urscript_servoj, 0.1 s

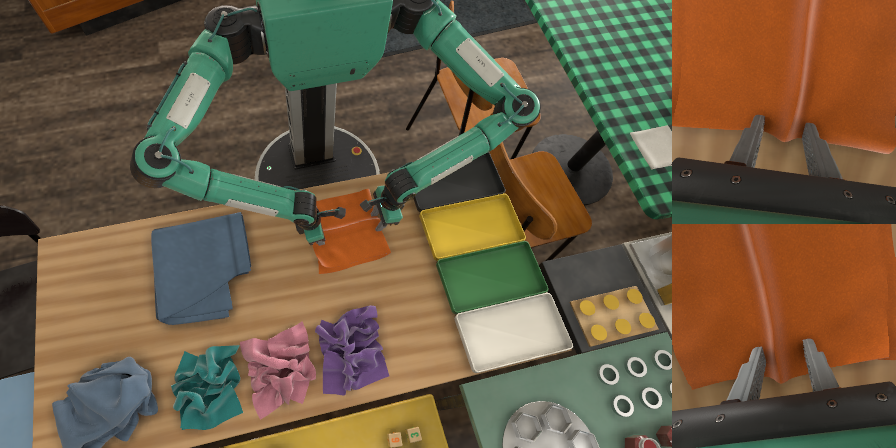R joints 89 36 -118 108 -97 52 -17, 512 -116 16, 0 21 -98, 100 0 0, 41. L joints 75 34 -99 107 -105 65 -15, 508 70 15, 1 -21 -98, -100 0 -1, 41. Torso joints 644. Base. Camera 1034 -239 1293, -39 13 -91, 25 97 3
servoj([1.5548, 0.6326, -2.0565, 1.8902, -1.6862, 0.9015, -0.3028]) # right
rq_move(160) # right
servoj([1.3010, 0.5950, -1.7346, 1.8679, -1.8367, 1.1351, -0.2615]) # left
rq_move(159) # left
set_torso([0.644])
set_base([0.000, 0.000, 0.0000])

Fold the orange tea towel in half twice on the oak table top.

servoj([1.5486, 0.6316, -2.0596, 1.8851, -1.6899, 0.8975, -0.3052]) # right
rq_move(167) # right
servoj([1.2960, 0.5909, -1.7371, 1.8584, -1.8298, 1.1356, -0.2679]) # left
rq_move(165) # left
set_base([0.000, 0.000, -0.0002])
